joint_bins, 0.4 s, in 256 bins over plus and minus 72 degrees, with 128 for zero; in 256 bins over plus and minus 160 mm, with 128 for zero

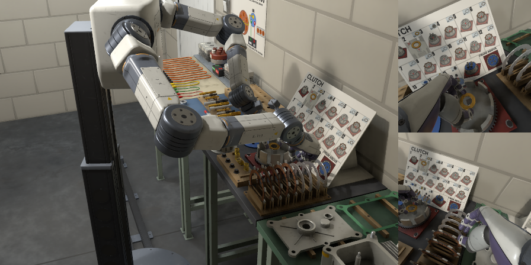R joints 48 59 -65 94 84 -39 12, 561 -234 1037, -13 36 -92, 94 34 0, 10, tips 15 35 124, 24 59 126, 6 59 125, -10 40 66, -21 39 59. L joints 72 20 -118 97 21 -65 134, 528 22 940, 9 -27 -96, -94 -33 0, 23, tips 15 -20 124, 15 -72 125, 7 -45 66, -10 -42 59, -21 -41 53. Torso joints 898. Base. Camera 291 -1412 1746, -2 89 -46, 100 1 -2

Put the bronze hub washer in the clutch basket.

128 128 128 128 128 128 128 25 128 128 128 128 128 128 128 128 128 128 128 128 128 128 128 127 128 128 128 127 129 129 22 128 128 128 128 128 128 128 128 128 128 128 128 128 128 128 128 128 128 128
